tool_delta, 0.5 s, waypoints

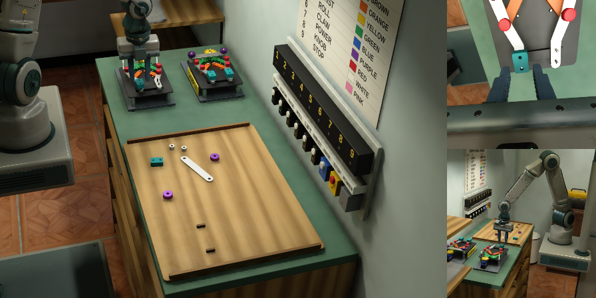R -205 938 1568, 0 100 0, 97 0 24, 31. Base. Camera 1038, 2 60 80, 100 -3 0

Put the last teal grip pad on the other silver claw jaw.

R379500493500500582506 B500500500
